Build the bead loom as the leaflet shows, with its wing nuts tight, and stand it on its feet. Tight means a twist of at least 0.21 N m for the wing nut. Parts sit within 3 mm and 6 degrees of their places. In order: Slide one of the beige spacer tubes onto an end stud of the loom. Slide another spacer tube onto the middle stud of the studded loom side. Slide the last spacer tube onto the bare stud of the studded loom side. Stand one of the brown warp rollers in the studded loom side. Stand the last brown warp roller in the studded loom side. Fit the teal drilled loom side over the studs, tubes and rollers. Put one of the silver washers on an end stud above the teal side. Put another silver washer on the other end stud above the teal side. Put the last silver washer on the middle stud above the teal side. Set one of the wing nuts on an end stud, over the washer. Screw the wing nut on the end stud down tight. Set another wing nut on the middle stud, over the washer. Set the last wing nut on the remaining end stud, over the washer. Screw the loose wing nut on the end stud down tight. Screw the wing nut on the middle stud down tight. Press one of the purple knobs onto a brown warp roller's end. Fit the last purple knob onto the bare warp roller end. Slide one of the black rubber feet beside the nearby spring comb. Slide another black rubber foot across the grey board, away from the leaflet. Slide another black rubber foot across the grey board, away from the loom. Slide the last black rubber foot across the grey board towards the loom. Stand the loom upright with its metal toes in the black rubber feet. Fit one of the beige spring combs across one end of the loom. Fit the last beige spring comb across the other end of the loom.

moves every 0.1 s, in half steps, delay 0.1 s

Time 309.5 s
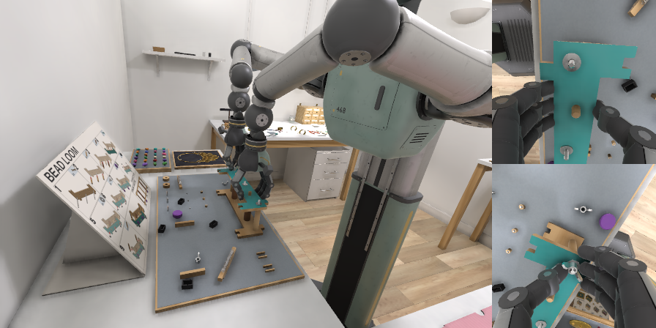C522 R496578455500600499570501572013t500484645i523514646m500514647r477514646e496478522 L511583409500600500405500469037t500528645i523473647m500473647r477473646e541478349

R502500500500600500500e499500496
R502500500502604500500e498504498
R502498502502606500500e498506498
R502498500500600500500e498504500
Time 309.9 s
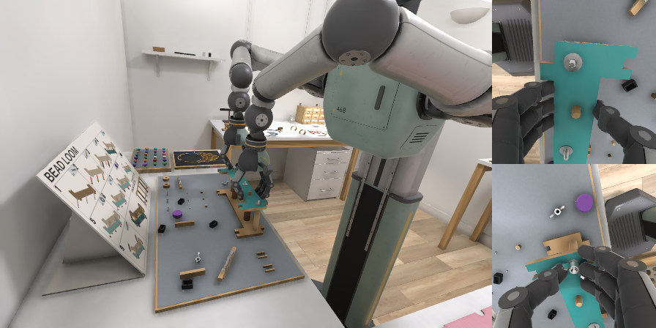C522 R496578455500600499600500504012t500484645i523514646m500514647r477514646e496478522 L511583409500600500405500469037t500528645i523473647m500473647r477473646e540478349

R502500500500582500500
R502500500500558500500
R504500499500532500500
hold
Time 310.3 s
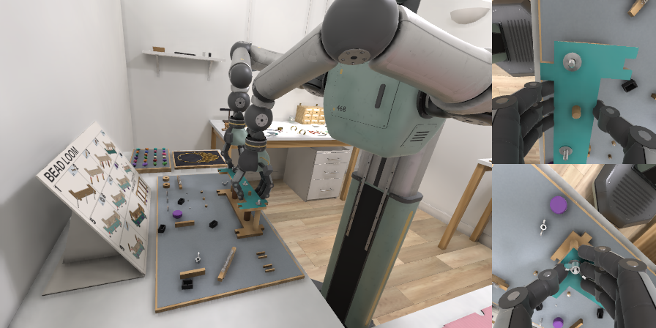C522 R496579455499600499587500452013t500484645i523514646m500514647r477514646e496480523 L511583409500600500405500470037t500528645i523474647m500474647r477473646e540477349

hold
hold
hold
R502498500
